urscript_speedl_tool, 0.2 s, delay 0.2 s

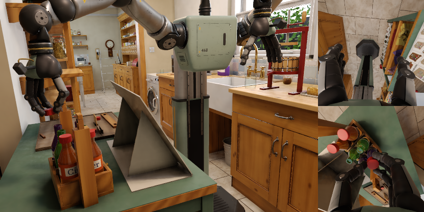R -311 142 638, 1 100 -1, -99 1 13, 24, tips 0 -17 144, 23 12 147, 0 25 148, -23 11 147. L 372 51 887, 0 100 0, -93 0 -37, 126, tips 0 76 145, 23 -74 147, 0 -74 147, -23 -74 147. Base. Camera 1227, -1 23 97, 100 5 0

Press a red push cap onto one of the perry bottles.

speedl(in_tool([0.030, -0.033, 0.058, -0.01, 0.03, -0.15]), a=5) # right
rq_move(238) # right
set_thumb([0.000, 0.000, 0.000]) # right
set_index([0.000, 0.000, 0.000]) # right
set_middle([0.000, 0.000, 0.000]) # right
set_ring([0.000, 0.000, 0.000]) # right
speedl(in_tool([0.000, 0.000, 0.000, 0.00, 0.00, 0.00]), a=5) # left
rq_move(0) # left
set_thumb([0.000, 0.000, 0.000]) # left
set_index([0.000, 0.000, 0.000]) # left
set_middle([0.000, 0.000, 0.000]) # left
set_ring([0.000, 0.000, 0.000]) # left
set_base([0.000, 0.000, 0.00])
